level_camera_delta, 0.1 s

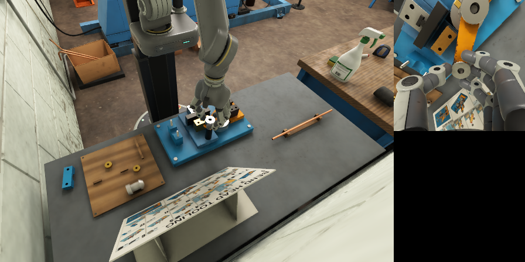R 58 561 467, 0 100 1, 91 0 -41, 31, tips 0 -25 175, 30 11 174, 0 29 179, -30 11 174. Base. Camera 729, 2 81 59, 100 -2 0

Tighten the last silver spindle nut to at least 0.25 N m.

R503499497499554500485t500523490i500500500m500477494r500501500 B500500500
